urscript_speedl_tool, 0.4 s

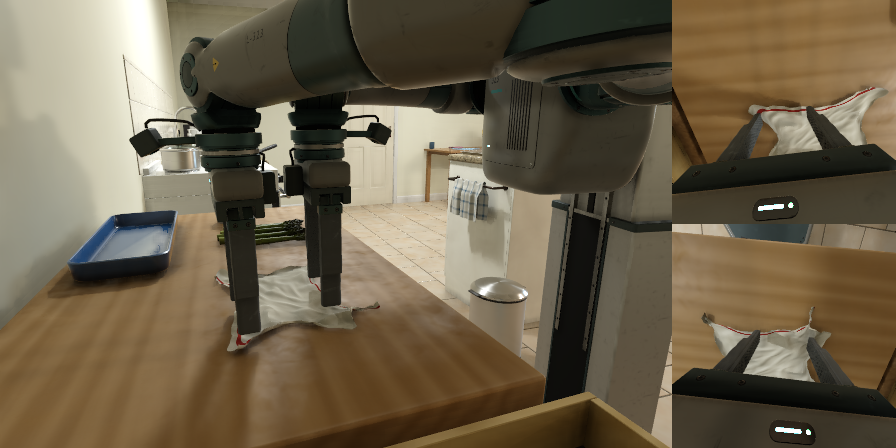R -22 207 506, 0 100 0, 24 0 -97, 88. L -114 208 440, 1 100 0, -33 1 94, 83. Base. Camera 235, 0 24 97, 100 2 0

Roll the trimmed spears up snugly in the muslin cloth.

speedl(in_tool([0.000, 0.029, 0.005, -0.01, 0.02, -0.13]), a=5) # right
rq_move(75) # right
speedl(in_tool([0.000, 0.012, 0.003, 0.01, -0.01, 0.16]), a=5) # left
rq_move(84) # left
set_base([0.000, 0.000, 0.000])
